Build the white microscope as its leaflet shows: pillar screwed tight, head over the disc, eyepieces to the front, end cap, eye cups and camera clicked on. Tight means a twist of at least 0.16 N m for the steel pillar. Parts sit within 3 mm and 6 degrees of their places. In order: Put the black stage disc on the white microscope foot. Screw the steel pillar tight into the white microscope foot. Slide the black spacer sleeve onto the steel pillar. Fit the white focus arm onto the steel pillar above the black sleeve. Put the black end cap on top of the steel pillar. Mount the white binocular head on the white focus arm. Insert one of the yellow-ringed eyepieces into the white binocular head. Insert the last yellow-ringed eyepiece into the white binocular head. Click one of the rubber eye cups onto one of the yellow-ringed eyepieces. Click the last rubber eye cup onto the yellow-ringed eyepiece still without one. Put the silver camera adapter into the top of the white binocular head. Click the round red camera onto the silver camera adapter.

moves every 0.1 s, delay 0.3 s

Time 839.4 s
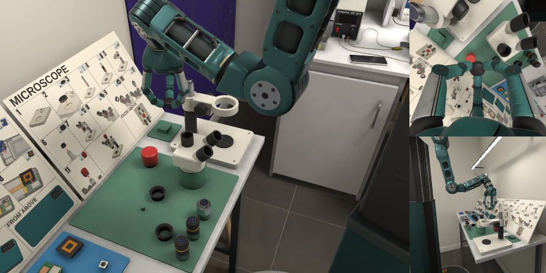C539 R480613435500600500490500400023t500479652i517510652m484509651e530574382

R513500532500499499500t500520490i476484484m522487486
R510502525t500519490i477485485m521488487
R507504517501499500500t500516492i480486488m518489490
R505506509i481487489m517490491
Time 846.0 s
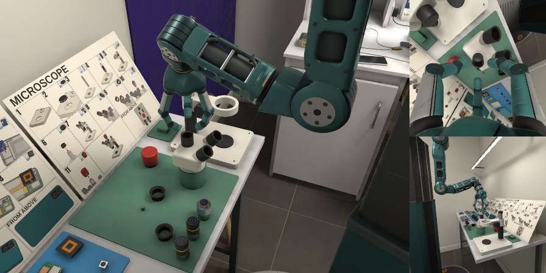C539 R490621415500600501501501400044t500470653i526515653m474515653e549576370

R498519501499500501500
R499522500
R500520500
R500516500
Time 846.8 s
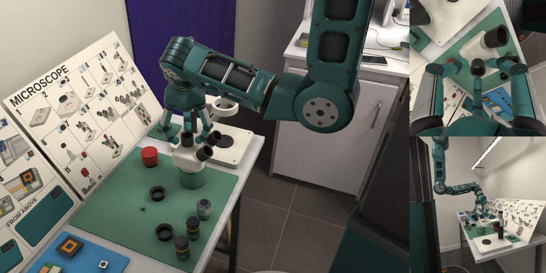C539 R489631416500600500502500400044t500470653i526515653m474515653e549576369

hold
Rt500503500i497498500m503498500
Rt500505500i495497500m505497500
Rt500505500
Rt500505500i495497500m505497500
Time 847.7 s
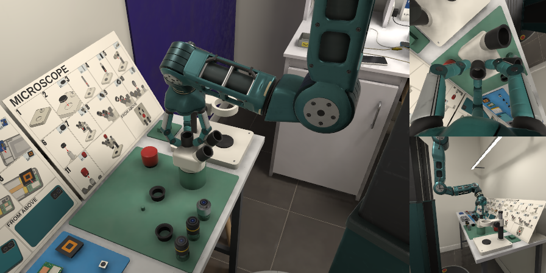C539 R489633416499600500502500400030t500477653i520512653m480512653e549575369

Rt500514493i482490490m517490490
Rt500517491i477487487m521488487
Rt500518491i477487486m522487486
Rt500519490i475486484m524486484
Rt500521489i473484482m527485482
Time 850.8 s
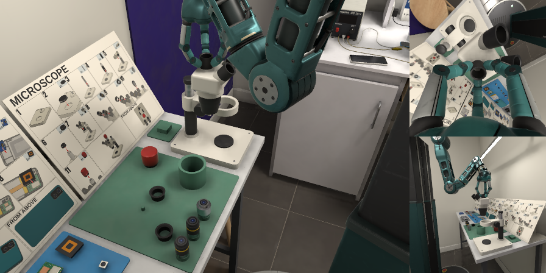C539 R505589440505600496501496400024t500480652i518510652m483510652e533574385

R508505514500499499500
R504505508i471484481m528485482
R501502503m528485482
Rm528485482
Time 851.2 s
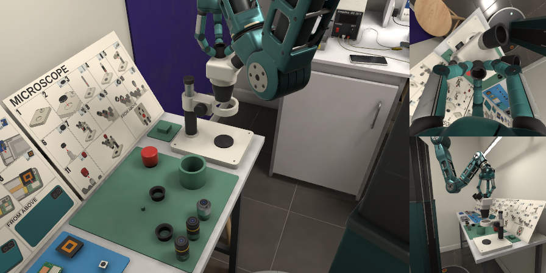C539 R510591449506600496501496400024t500480652i518510652m483510652e533574389

Rm528485481
Rm528485481
Rm528486481
R501498499500500499500m528486482
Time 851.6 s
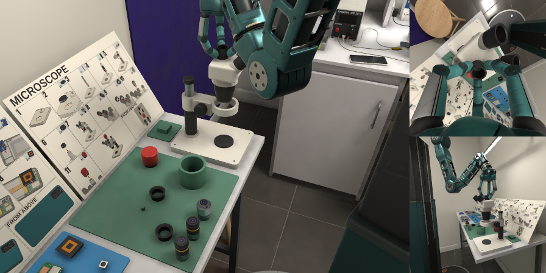C539 R511592451507600496502496400024t500480652i518510652m483510652e533574389

R500499500500501499500i471484480m528486482
R500500500500502499500m528486482
R500502500500503499500m528486482
R501504500500504499500m528486482
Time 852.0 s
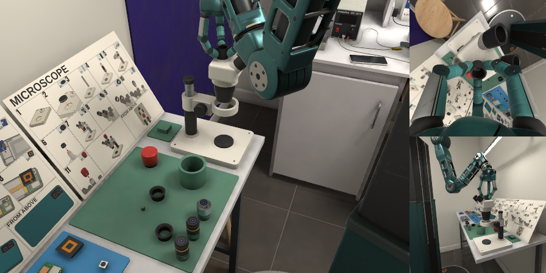C539 R511593451507600496501496400024t500480652i518510652m483510652e534574389

R500505500m528486482
R500505499m528486482
R500508499m528486482
R500513499m528486482
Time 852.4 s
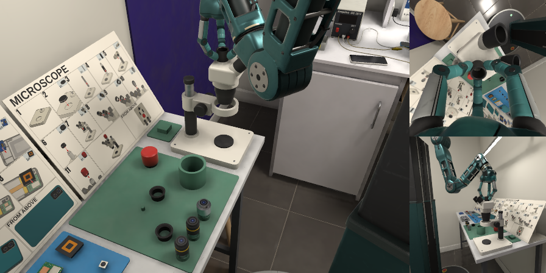C539 R511595451508600496497496400024t500480652i518510652m483510652e534574388

R500516500m528486482
R501517499m528486482
R501515499m528486482
R500512499m528486482
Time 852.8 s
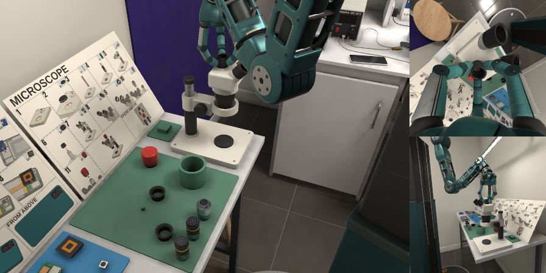C539 R511601451508600496497496400024t500480652i518510652m483510652e535574385

R500508499m528486482
R500505499m528486482
R500503500m528486482
Rm528486482
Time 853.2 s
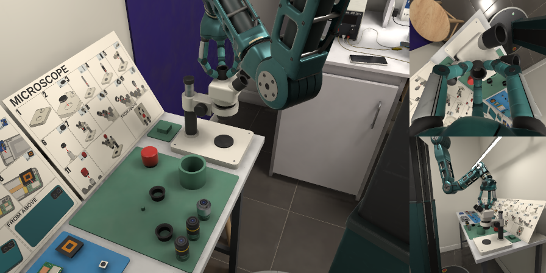C539 R511608451508600496497496400024t500480652i518510652m483510652e537575382

Rm528486482
Rm528487482
Rm528487482
R500501499500501500500t500511495i484491492m515493493
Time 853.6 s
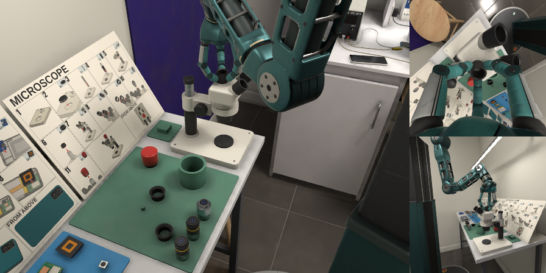C539 R511609451508600496497496400024t500480652i518510652m483510652e537575382

Rt500499500i499500500m501500500
R500500499i501500500m499500500
R500500500t500499500i501501500m499501500
Rt500499499i501501499m499501499
Rt500498500i502501500m498501500
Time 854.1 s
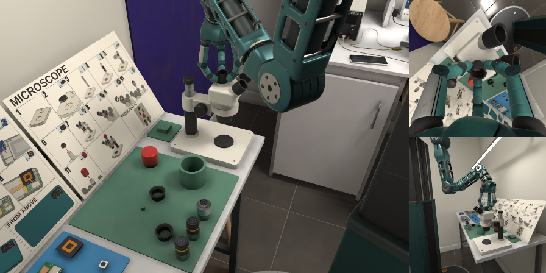C539 R511609450507600496496496400027t500478652i520511653m481511652e537575382

R500495500t500492500i506503499m494504500
R500486500t500493501
R499481498500499500500
R498482496500498500500t500499500i501501500
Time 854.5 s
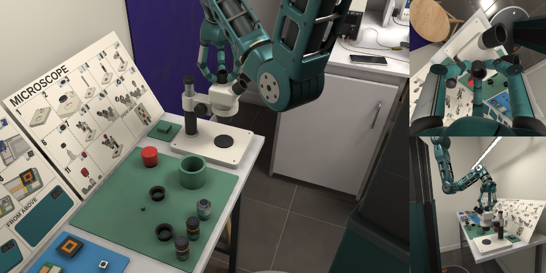C539 R511609451508600496496496400033t500475652i522513653m479512652e537575382

R496485489500497500500
R492488480500497501500
R488492469500497501500
R485496459500496501500
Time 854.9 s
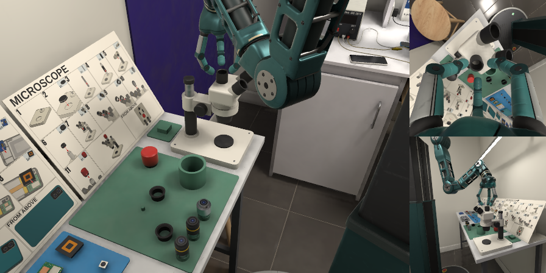C539 R510601448507600496499496400042t500471652i526515652m474515652e536575383

R484502452499496501500
R484508450499496501500
R484513450500497501500
R485518452500497501500
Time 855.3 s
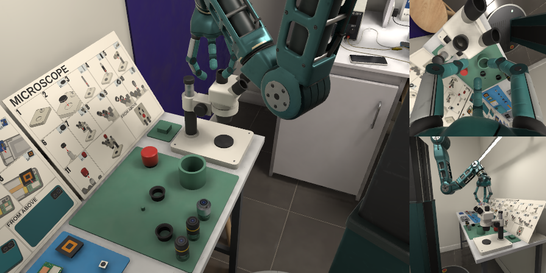C539 R504599432506600497504497400042t500471652i526515652m474515652e540576375

R486522453499497501500
R488525453499497501500
R489527453499497501500
R489529454499497501500
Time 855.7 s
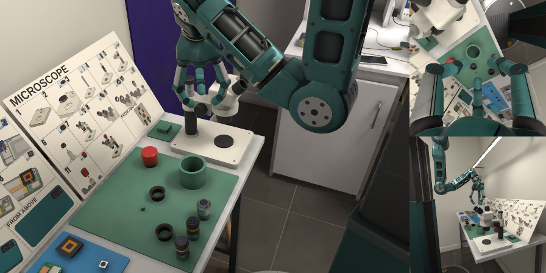C539 R497608409505600498510498400042t500471652i526515652m474515652e551575369

R490530455499497501500
R491531456499497501500
R491532456499498502500
R492533456499498502500
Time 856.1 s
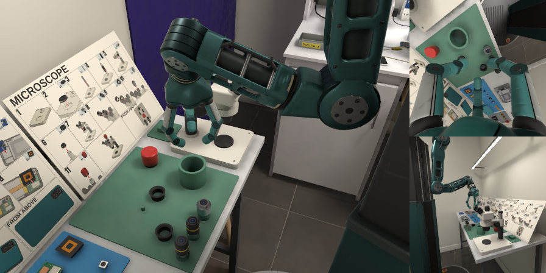C539 R493618391505600499514499401042t500471652i526515652m474515652e557575372

R493532458499497501500
R494530460499497501500
R495527465499497501500
R496524470499497501500
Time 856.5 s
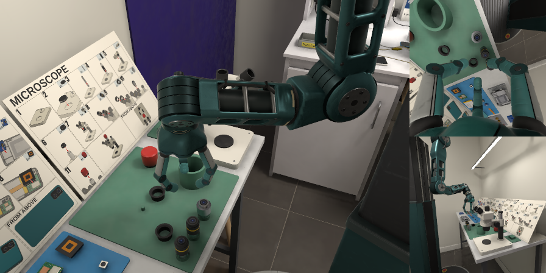C539 R490634371503600500518499402042t500471652i526515652m474515652e554575376

R498520477499497501500
R499516485500497501500
R499511492500497501500
hold
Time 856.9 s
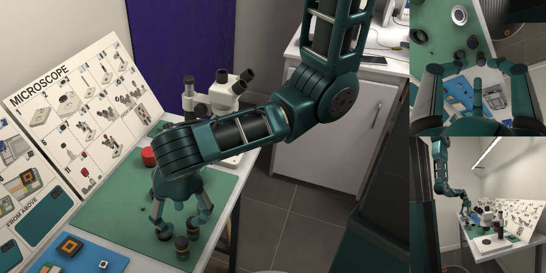C539 R488642360501600500522500403042t500471652i526515652m474515652e548576375

hold
hold
R500509500
R500518500
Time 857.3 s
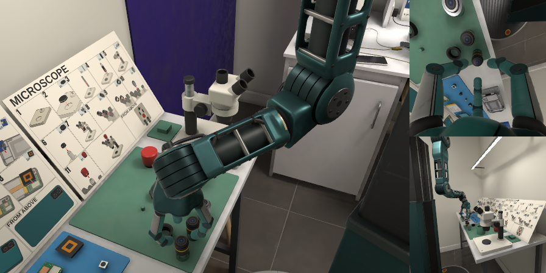C539 R488645358500600500525500403042t500471652i526515652m474515652e547576375

R500520501
R500519501
R500515500
R500510500
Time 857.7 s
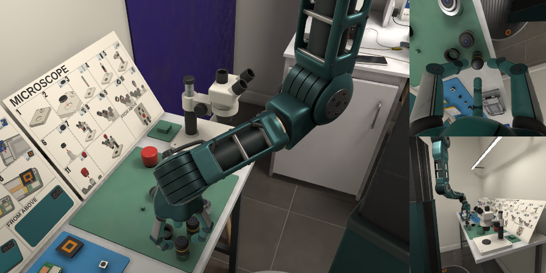C539 R488651358501600500525500403042t500471652i526515652m474515652e546576374

R500505500
hold
hold
Rt500502500i498499500m502499500
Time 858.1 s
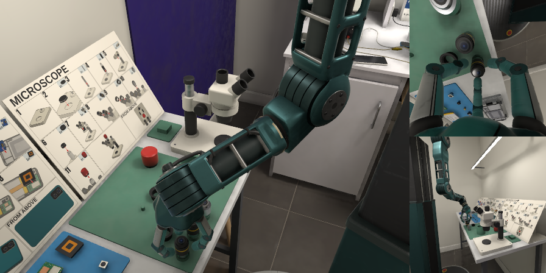C539 R488656358500600500525500403042t500471652i526515652m474515652e545576374

R500500500t500505500i496498500m504498500
hold
Rt500504500i496498500m504498500
Rt500504500i496498500m504498500
Rt500504500i496498500m504498500
Rt500504500i496498500m504498500
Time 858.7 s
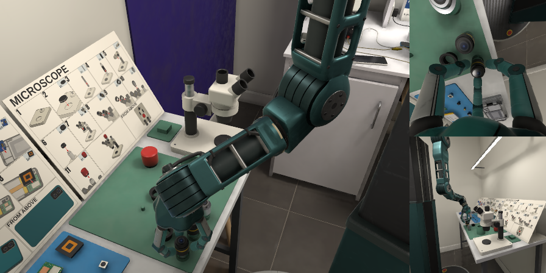C539 R488656358500600500525500403032t500476652i521512652m478512652e545576374

Rt500499500i496498500m501499500
Rt500504499i495497498m505497498
Rt500513494i484491491m516491491
Rt500521489i476486484m525485484
Rt500516492i481489488m520488488
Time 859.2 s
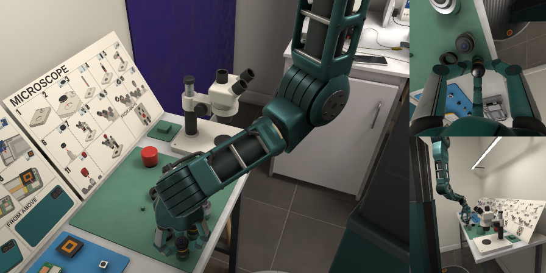C539 R488656358500600500525500403027t500478653i519511653m480511653e545576374

Ri481489489
R500498500t500516492i480489488m521488488
R500492500t500517492i480488488
R500484500500501500500m522487487
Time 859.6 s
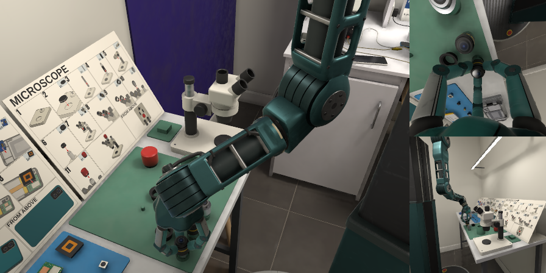C539 R488656358500600500525500403024t500480652i517510651m482510652e545576374

R499475502500504502500t500518491i479488487
R498467506501508503500i478487487m523486486
R496462515502511504500
R494460524502512505500t500521489i475486484m526484483
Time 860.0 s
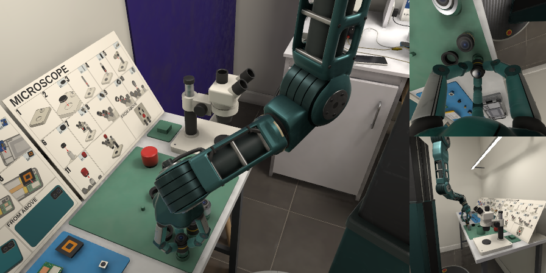C539 R488649359499600500522500403024t500480652i517510651m482510652e547576375

R493463532501512505500t500522488i474485482m527484482
R493466538501511505500m527484482
R494469542502511505500i474485483m527484482
R496471545502510505500
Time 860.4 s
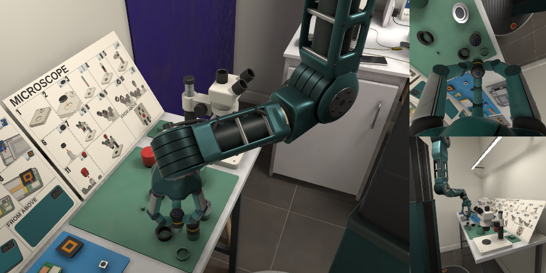C539 R486635366493600502508503400023t500480652i517510651m482510651e551575376

R499473546502509505500
R502474546502508505500
R504475547502507505500
R506475547501507505500
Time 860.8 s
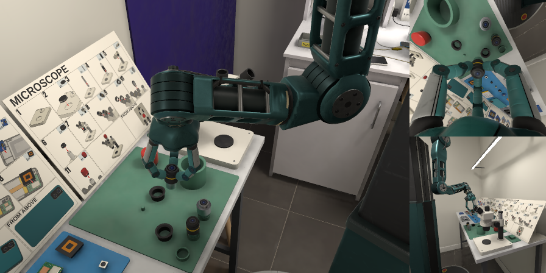C539 R483622384487599505492504400023t500480651i517510651m482510651e555575374

R509476547501507505500
R511476547502507505500
R514477546502507505500
R516477546502506505500
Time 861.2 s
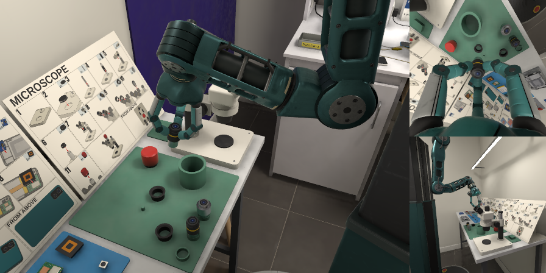C539 R486611404480598507481503402023t500481651i517510651m482510651e555575369

R520477545502506506500
R523478543501506506500
R527479541501506506500
R531480539501506506500
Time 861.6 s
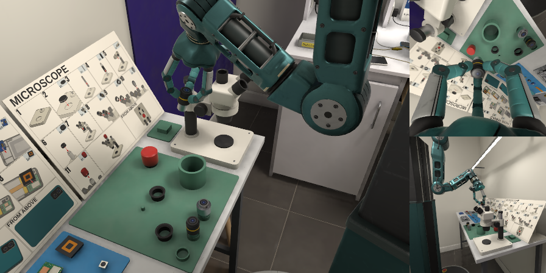C539 R492601424473596511471503404023t500481651i517510651m482510651e550575367

R536482535502505506500
R540484531502505506500
R543487525502505507500
R546492519501505508500m527483482
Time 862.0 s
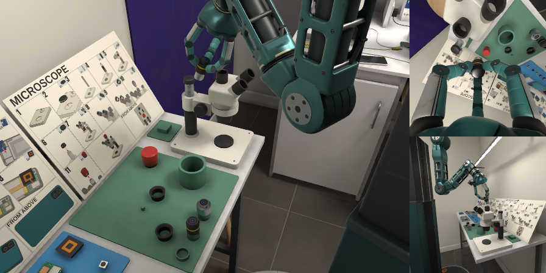C539 R506591443464592514463500407023t500481651i517510651m482510651e544576370

R545498510501505508500m527483482
R543504502502504507500m527483482
R538511494503503508500m527483482
R533515489503503508500m527483482
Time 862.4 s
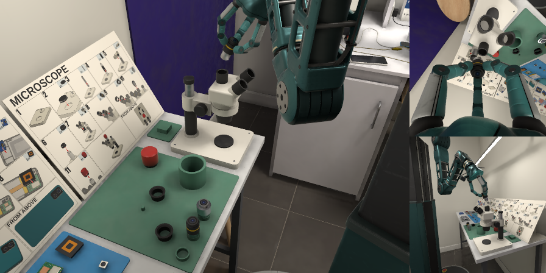C539 R525587452455587518456496410023t500481651i517510651m482510651e543576372

R523517488503502508500m527483482
R513517490503501507500m527483482
R504515495502500505500m527483482
R499511499501500503500m527483482
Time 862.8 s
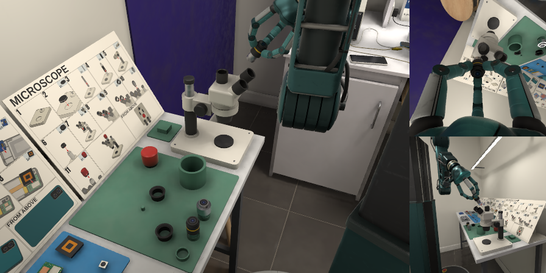C539 R538592449446581523454495411023t500481651i517510651m482510651e540575365

R498505500i474486484m527483482
R499501500m527483482
Rm527482482
Rm527482482
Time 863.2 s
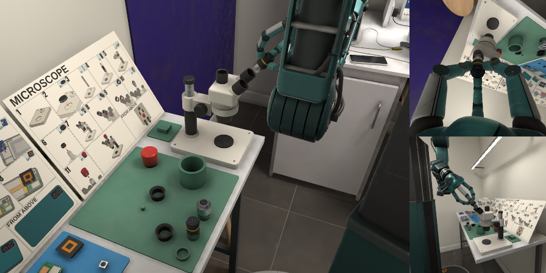C539 R539597447441576525454494411023t500481651i517510651m482510651e537575361

R499500500m527482482
R497503501m527482482
R495507501501501501500m527482482
R494508502i474486484m527482482
R494507502i474486484m527482482
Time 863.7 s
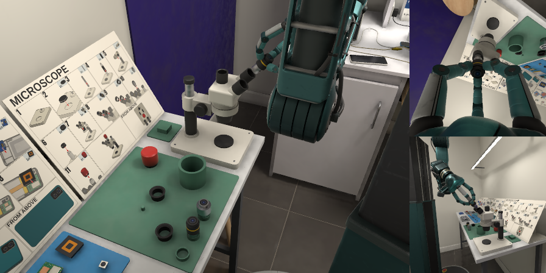C539 R539597447441576525454494411023t500481651i517510651m482510651e537575361

R494507502i474486484m527482482
R493508502i474486484m527482482
R494507503i474486484m527482482
R495506502i474486484m527482482
